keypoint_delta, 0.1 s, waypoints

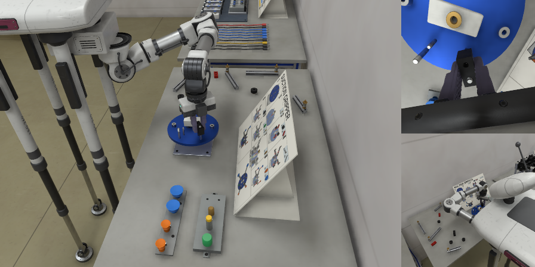R -42 695 880, 0 100 0, 92 0 39, 20. Base. Camera 820, -3 63 77, 100 5 0

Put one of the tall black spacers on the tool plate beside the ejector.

R500509501518500508483500492 B500500500
